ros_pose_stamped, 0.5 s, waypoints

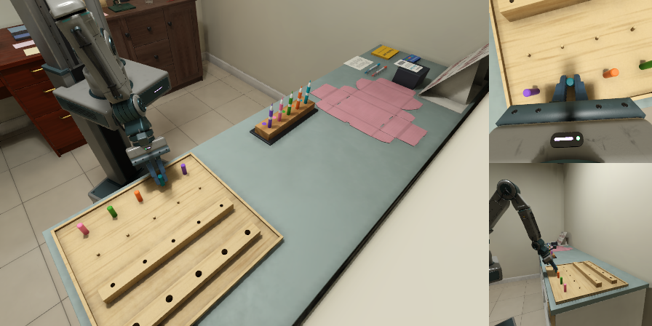R 496 -242 45, 47 -25 -85, -48 -88 0, 13. Camera 942 -566 657, -30 61 -73, 89 46 2
pose: {position: {x: 0.4955, y: -0.2419, z: 0.0453}, orientation: {x: 0.931, y: -0.239, z: 0.269, w: 0.067}}
gripper: {position: 0.0134}

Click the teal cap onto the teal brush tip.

pose: {position: {x: 0.4982, y: -0.2344, z: 0.0763}, orientation: {x: 0.931, y: -0.239, z: 0.269, w: 0.067}}
gripper: {position: 0.0000}
